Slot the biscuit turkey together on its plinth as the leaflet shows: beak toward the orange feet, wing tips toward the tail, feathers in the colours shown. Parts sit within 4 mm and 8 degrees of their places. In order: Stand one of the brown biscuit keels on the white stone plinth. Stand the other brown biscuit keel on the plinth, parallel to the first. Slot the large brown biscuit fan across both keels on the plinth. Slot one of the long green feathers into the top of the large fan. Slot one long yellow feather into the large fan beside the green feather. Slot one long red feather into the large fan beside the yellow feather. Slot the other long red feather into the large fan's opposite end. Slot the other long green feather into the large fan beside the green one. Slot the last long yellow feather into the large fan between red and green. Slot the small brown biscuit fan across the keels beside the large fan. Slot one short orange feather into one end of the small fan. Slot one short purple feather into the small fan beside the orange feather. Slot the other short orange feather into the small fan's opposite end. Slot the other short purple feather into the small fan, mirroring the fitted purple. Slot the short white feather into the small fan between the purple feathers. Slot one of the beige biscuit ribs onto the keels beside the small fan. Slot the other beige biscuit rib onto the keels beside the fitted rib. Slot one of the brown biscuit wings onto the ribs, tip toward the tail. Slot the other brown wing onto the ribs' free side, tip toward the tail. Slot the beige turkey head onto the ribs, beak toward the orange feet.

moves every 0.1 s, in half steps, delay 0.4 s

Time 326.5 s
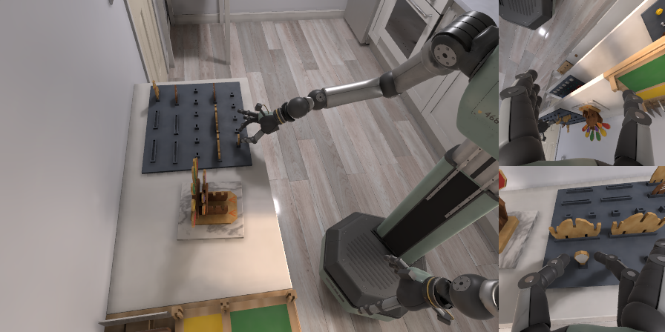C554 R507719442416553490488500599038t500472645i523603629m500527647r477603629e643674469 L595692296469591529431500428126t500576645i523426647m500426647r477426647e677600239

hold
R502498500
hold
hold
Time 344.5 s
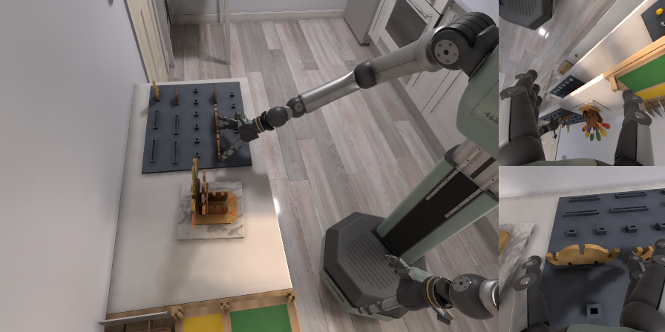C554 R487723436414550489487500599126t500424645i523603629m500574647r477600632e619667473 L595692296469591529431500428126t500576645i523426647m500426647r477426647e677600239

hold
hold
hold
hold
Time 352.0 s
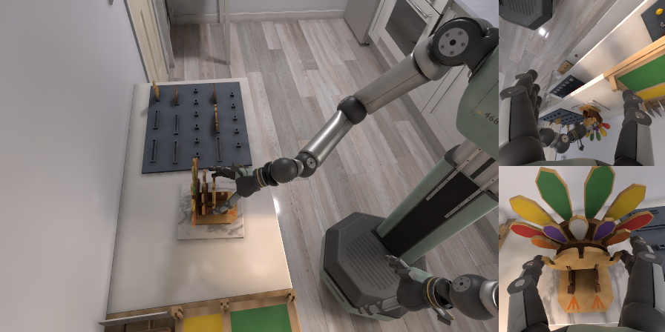C554 R486708370413548495494500600116t500432645i523579645m500565647r477586642e600676436 L595692295469591529431500428126t500576645i523426647m500426647r477426647e678600239

R502510502
R502510502
R502508502
R502506502
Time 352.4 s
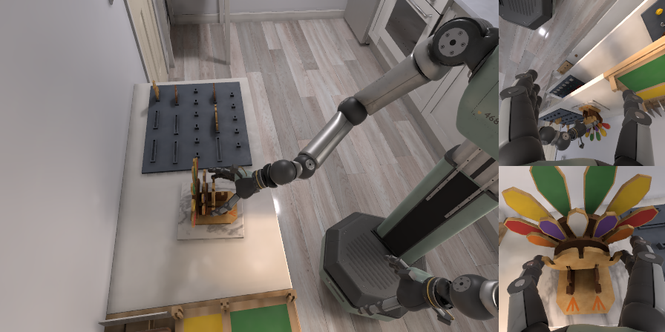C554 R486710370413548495494500600116t500432645i523579645m500565647r477586642e600676435 L595692296469591529431500428126t500576645i523426647m500426647r477426647e678600239

R502506502
R502506500e494496497
R502508500
R500508502
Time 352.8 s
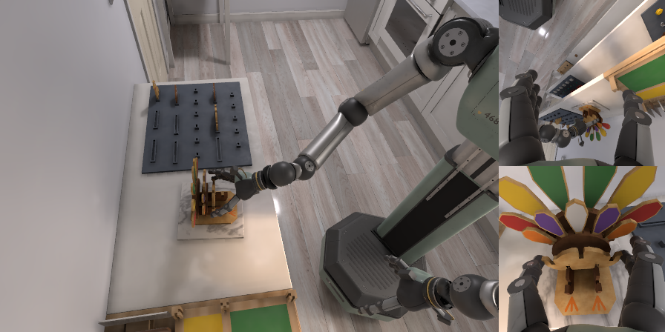C554 R486713370413548495494500600116t500432645i523579645m500565647r477586642e601677434 L595692295469591529431500428126t500576645i523426647m500426647r477426647e678600239

R502510502
R502510502
R502510500
R502508500
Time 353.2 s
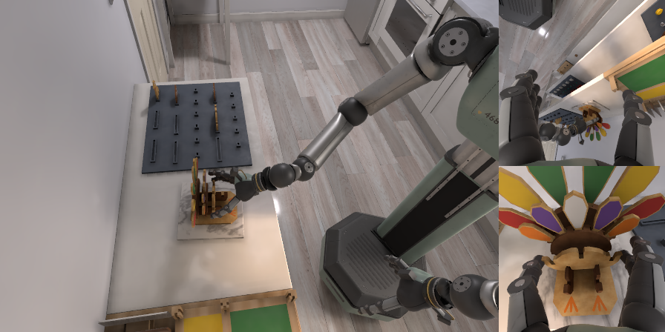C554 R486715370413548495494500600116t500432645i523579645m500565647r477586642e601676434 L595692295469591529431500428126t500576645i523426647m500426647r477426647e678600239

R502506500
R502504500
R502502502
R502502502
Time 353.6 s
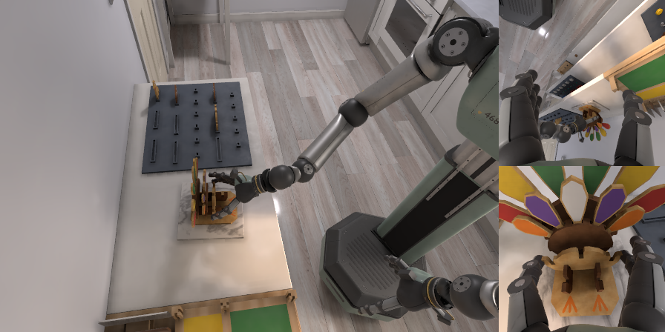C554 R486717370413548495494500600116t500432645i523579645m500565647r477586642e601677433 L595692295469591529431500428126t500576645i523426647m500426647r477426647e678600239

R500502502
hold
R502498502
hold
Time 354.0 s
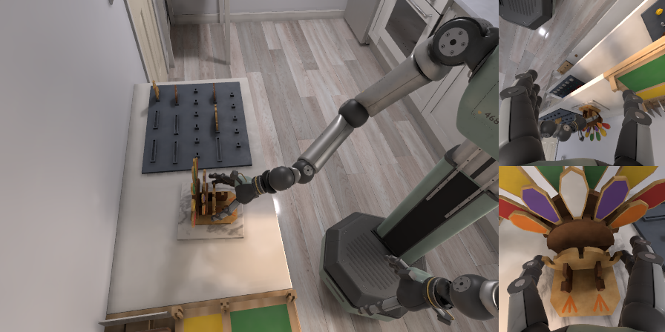C554 R486719370413548495494500600116t500432645i523579645m500565647r477586642e601677433 L595692295469591529431500428126t500576645i523426647m500426647r477426647e678600239

hold
hold
hold
hold
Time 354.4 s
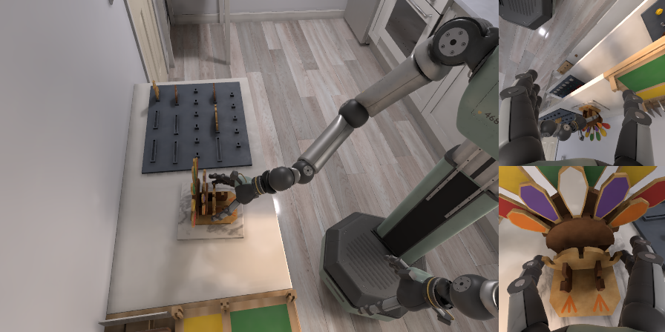C554 R486719370413548495494500600116t500432645i523579645m500565647r477586642e601677433 L595692295469591529431500428126t500576645i523426647m500426647r477426647e678600239

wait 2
Rt500509502m500487502
Rt500501501m500498501
Rt500499500m500501500
hold
Rt500499500m500500501
Rm500501500
Rt500496500m500504500
Rt500496500i500511494m500506500r500507495
Ri500517490r500509494
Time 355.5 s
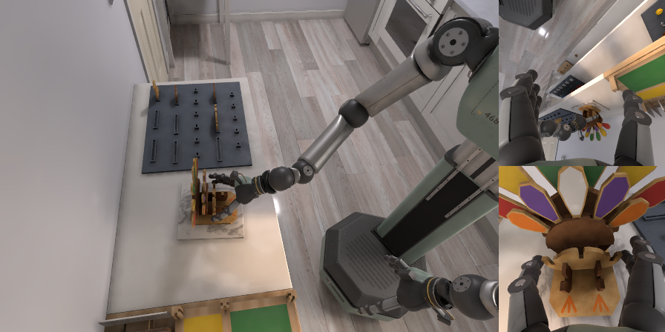C554 R486719370413548495494500600120t500430645i523579645m500567647r477586642e601677433 L595692295469591529431500428126t500576645i523426647m500426647r477426647e678600239

Ri500517489r500509494
Rt500499500i500512491r500508493
hold
Ri500505495r500507494
Rr500508493
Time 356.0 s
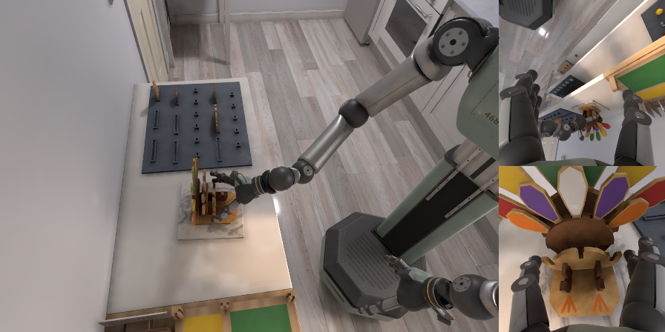C554 R486719370413548495494500600126t500425645i523591638m500574647r477593637e601677433 L595692295469591529431500428126t500576645i523426647m500426647r477426647e678600239

Ri500503498r500507494
R506496501
R520488502r500502498
R539476506
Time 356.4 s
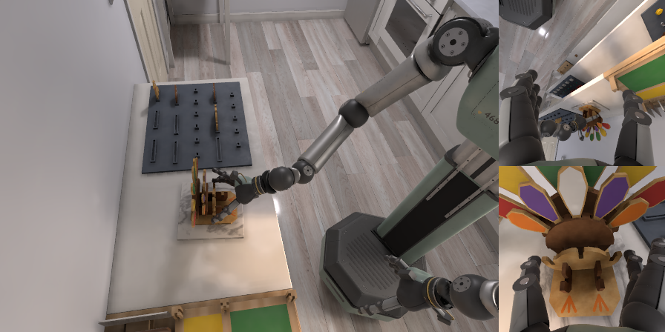C554 R486719370413548495494500600126t500424645i523600631m500574647r477598633e601677433 L595692295469591529431500428126t500576645i523426647m500426647r477426647e678600239

R556462514e517502540
R563458523
R557460540
R540470556
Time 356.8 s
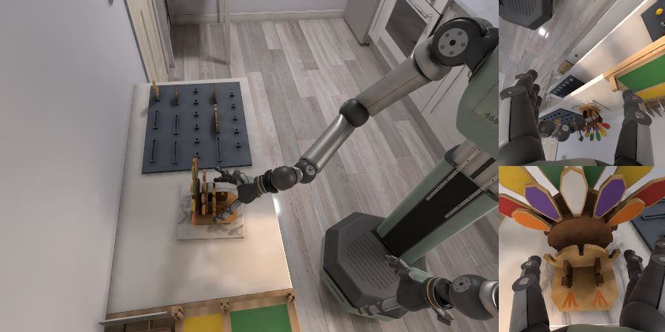C554 R489718370413549495494500600126t500424645i523603629m500574647r477603629e602677434 L595692295469591529431500428126t500576645i523426647m500426647r477426647e678600239

R518484572500498500500e520482570
R501494582
R496496591500498500500
R496498589e522472568
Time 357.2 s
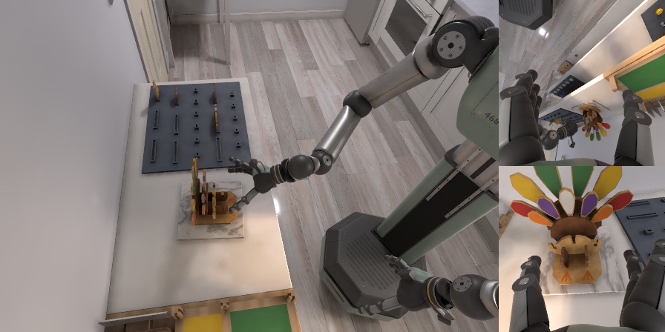C554 R501709377413549495494500600126t500424645i523603629m500574647r477603629e607677445 L595692295469590529431500428126t500576645i523426647m500426647r477426647e678600239

R495498587500498500500
R493498587
R495500587500498500500e520466556
R497500587
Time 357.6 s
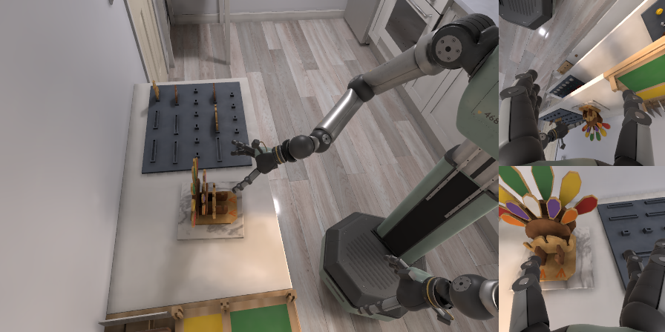C554 R502708395413549494493500600126t500424645i523603629m500574647r477603629e613673461 L595692296469591529431500428126t500576645i523426647m500426647r477426647e678600239

R498498589500498500500
R495498587e515460547
R494502589500498498500
R493506585
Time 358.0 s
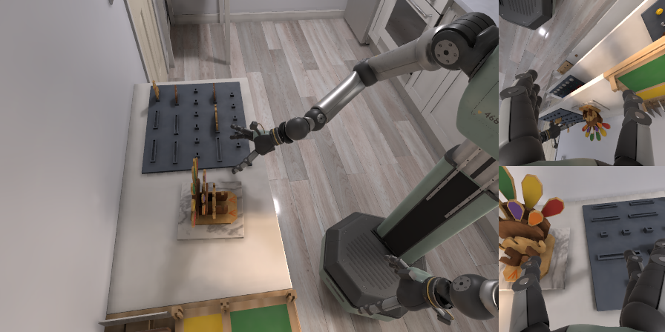C554 R500708414413549492491500600126t500424645i523603629m500574647r477603629e618666474 L595692296469591529431500428126t500576645i523426647m500426647r477426647e678600239

R493508585e511470529
R493508587502498500500
R491504587
R493506585
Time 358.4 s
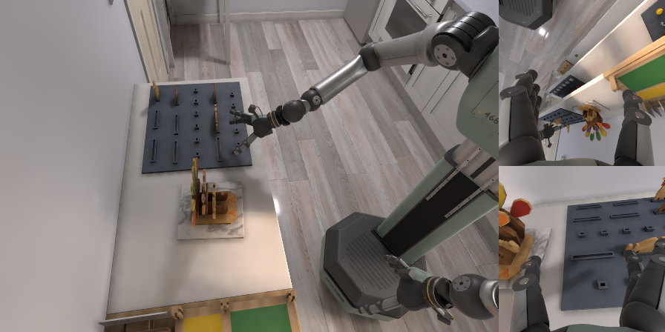C554 R499709433414550491490500599126t500424645i523603629m500574647r477603629e622657485 L595692296469591529431500428126t500576645i523426647m500426647r477426647e678600239

R493506587500498500500e517498504
R489510584
R482520574
R471526562
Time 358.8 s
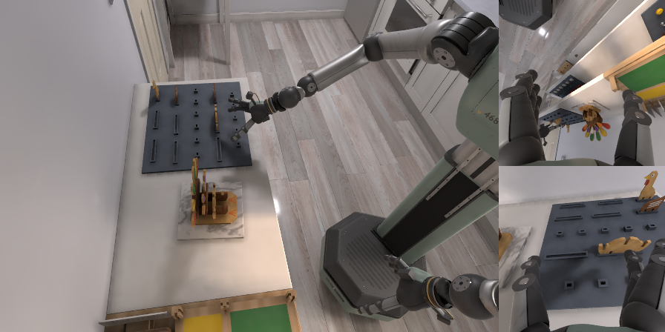C554 R497711452414550490488500599126t500424645i523603629m500574647r477603629e625651491 L595692296469591529431500428126t500576645i523426647m500426647r477426647e677600239

R464528542
R466524522e460508482
R473516509
R482508504
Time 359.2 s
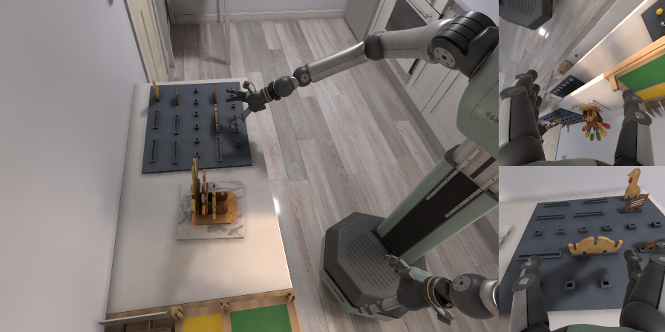C554 R494715469414550489487500599126t500424645i523603629m500574647r477603629e626650491 L595692296469591529431500428126t500576645i523426647m500426647r477426647e677600239

R494502501
hold
hold
hold
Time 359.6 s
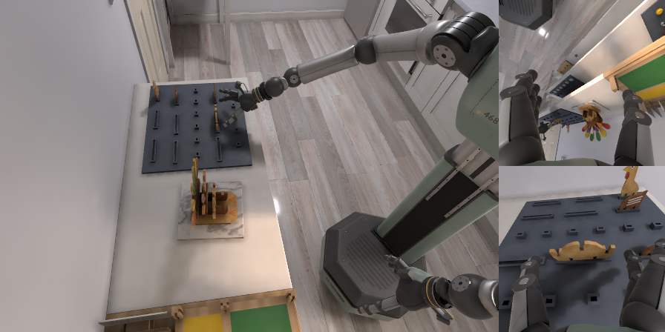C554 R486720474414550489488500599126t500424645i523603629m500574647r477603629e619652488 L594692296469591529431500428126t500576645i523426647m500426647r477426647e677600239

hold
R504498498
hold
hold
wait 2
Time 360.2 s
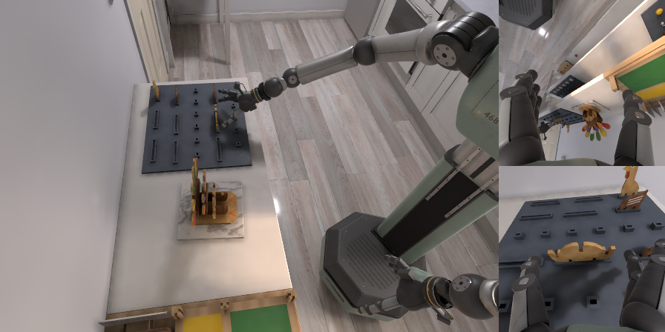C554 R486721474414550490488500599126t500424645i523603629m500574647r477603629e618652487 L595692296469591529431500428126t500576645i523426647m500426647r477426647e678600239

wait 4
R500498498
R496500498
R494504499
R492504499
R494504499
R494502499
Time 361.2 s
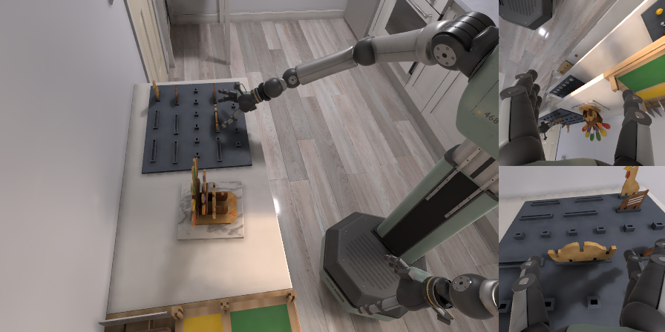C554 R486721474414550490488500599126t500424645i523603629m500574647r477603629e617653487 L595692296469591529431500428126t500576645i523426647m500426647r477426647e678600239

R494502499
R494502499
R494502499
R494502499
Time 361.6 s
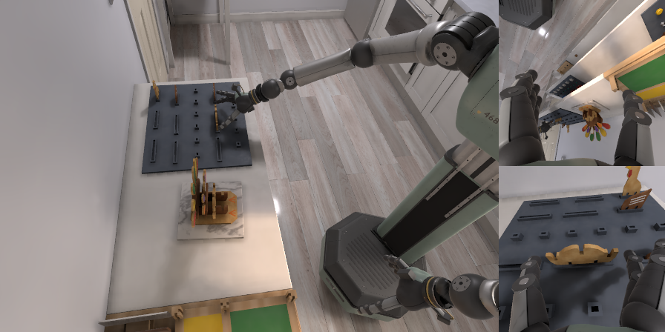C554 R483722473414550489488500599126t500424645i523603629m500574647r477603629e615654485 L595692296469591529431500428126t500576645i523426647m500426647r477426647e678600239

R494500499
hold
hold
hold
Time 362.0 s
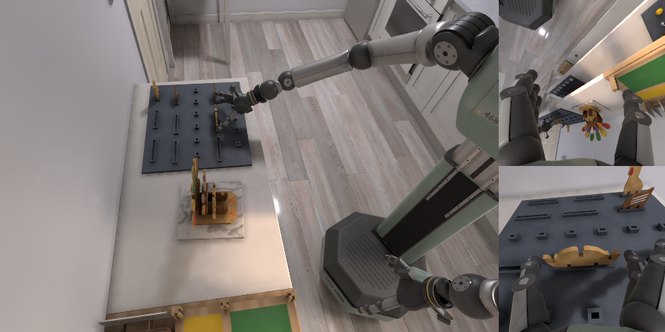C554 R482724473414550490488500599126t500424645i523603629m500574647r477603629e613655483 L595692296469591529431500428126t500576645i523426647m500426647r477426647e678600239

hold
R502496500
R502494500
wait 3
Rt500504500m500496500
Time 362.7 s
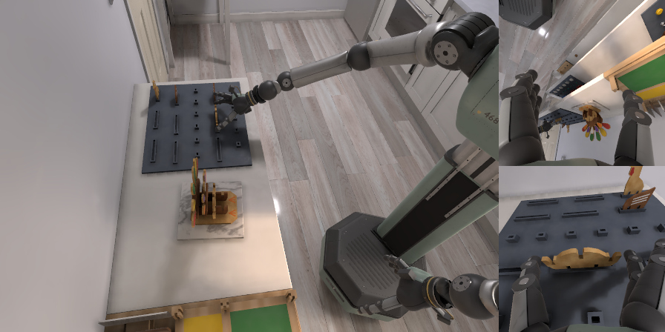C554 R481724473414550490488500599126t500424645i523603629m500574647r477603629e612655482 L595692296469591529431500428126t500576645i523426647m500426647r477426647e678600239

Rt500507500m500493500
Rt500510500m500491500
Rt500502500m500498500r500499501
Rt500504502i500497502m500492503r500497503
Rt500509503i500494505m500482504r500494505
Rt500513503i500494505m500478504r500494505
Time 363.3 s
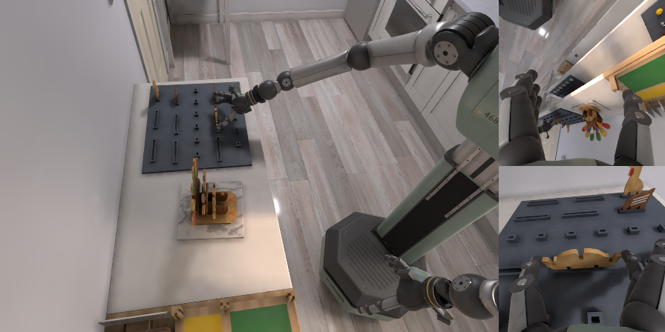C554 R481724473414550490488500599121t500430645i523603629m500568647r477603629e612655483 L595692296469591529431500428126t500576645i523426647m500426647r477426647e678600239

Rt500513503i500494505m500480503r500494505
Rt500515503i500494505m500479503r500494505
Ri500493505r500494505
Ri500493504r500494504
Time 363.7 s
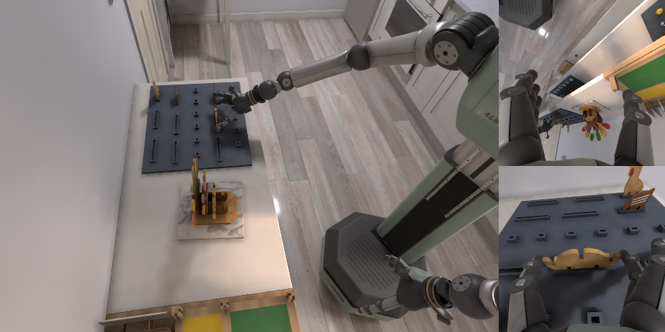C554 R481724473414550490488500599117t500431646i523599632m500566648r477599632e612655483 L595692296469591529431500428126t500576645i523426647m500426647r477426647e678600239

hold
Ri500494504r500497502
Ri500493504r500496503
hold
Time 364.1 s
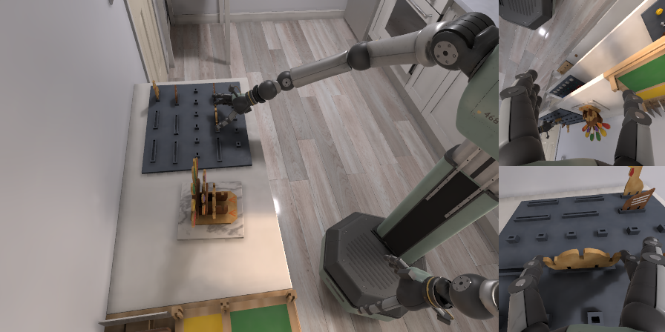C554 R481724473414550490488500599117t500432646i523591638m500566648r477592638e612655483 L595692296469591529431500428126t500576645i523426647m500426647r477426647e678600239

Ri500497501r500499501
Rt500513503i500497501r500502499
hold
Ri500497501
R502496500
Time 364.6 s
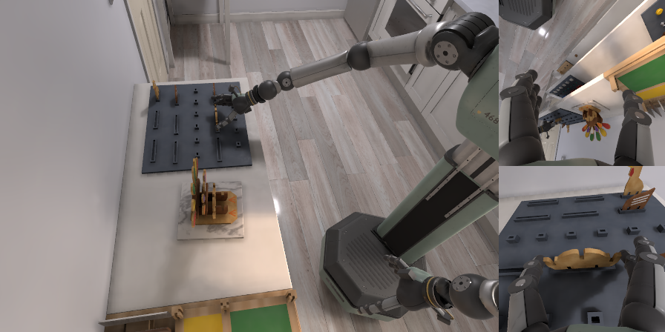C554 R481724473414550490488500599116t500432646i523582643m500566648r477587641e612655483 L595692296469591529431500428126t500576645i523426647m500426647r477426647e678600239

R504492500
R504486500
R504482500
R506478499
R510476499
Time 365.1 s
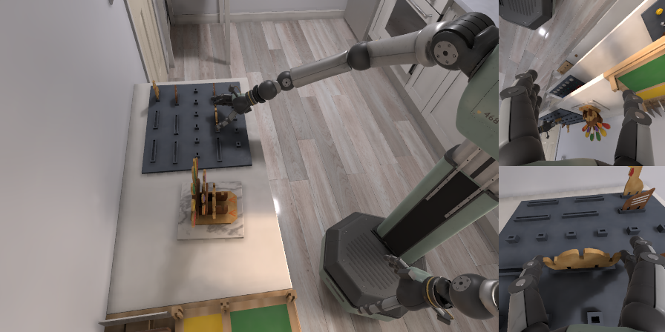C554 R481724473414550490488500599117t500432646i523578645m500566648r477589640e612655483 L595692296469591529431500428126t500576645i523426647m500426647r477426647e678600239

R511472495
R515468486e510484515
R517460472
R521452457
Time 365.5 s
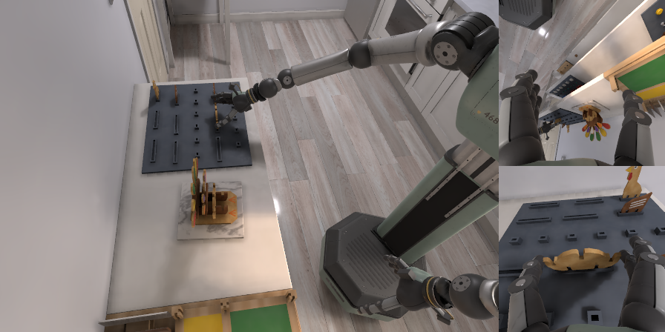C554 R481721473414550490488499599117t500432646i523578645m500566648r477589640e613654484 L595692296469591529431500428126t500576645i523426647m500426647r477426647e678600239

R522456443e524514501
R519468432500502500500
R514478424
R511484420
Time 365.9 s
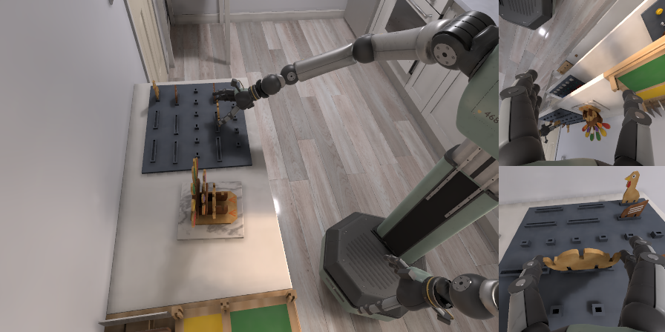C554 R484714470414550490488500599117t500432646i523578645m500566648r477589640e617650488 L595692296469591529431500428126t500576645i523426647m500426647r477426647e678600239

R511488420
R511488418498502502500e489522477
R513488416
R513486418
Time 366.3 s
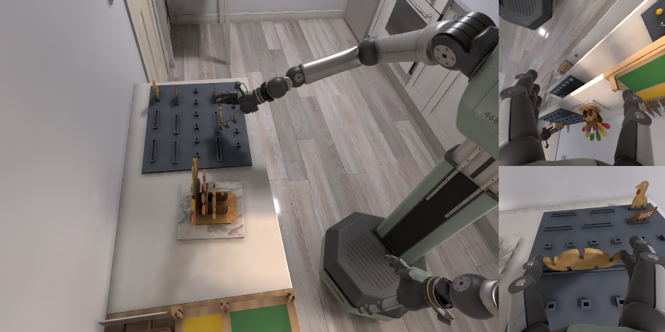C554 R487707456414550491489499599117t500432646i523578645m500566648r477589640e621654487 L595692296469591529431500428126t500576645i523426647m500426647r477426647e678600239

R513484416500500500500
R513486418e480522468
R513486420500502500500
R513486418e478522462
